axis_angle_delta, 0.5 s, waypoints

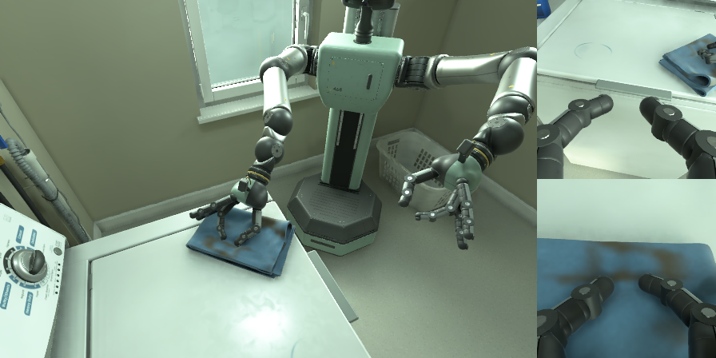R 931 -135 946, 84 -10 -54, 0 -98 19, 20, tips 0 -20 145, 23 103 129, 0 18 147, -23 102 129. L 827 235 1086, 73 -56 -38, -61 -79 0, 22, tips 0 20 145, 23 -103 129, 0 -19 147, -23 -101 131. Camera 1307 128 1537, -68 -29 -67, -37 93 -3

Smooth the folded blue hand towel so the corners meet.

right position: -0.1 0.8 -0.1; rotation: -0.44 0.42 -0.79 0.1; gripper: 2.0; thumb: 0.0 0.1 0.0; index: 0.0 0.0 0.0; middle: 0.0 0.1 0.0; ring: 0.0 0.0 0.0
left position: 0.0 -0.1 0.0; gripper: 2.2; thumb: 0.0 0.0 0.0; index: 0.0 0.0 -0.1; middle: 0.0 0.0 0.1; ring: 0.0 -0.3 -0.3
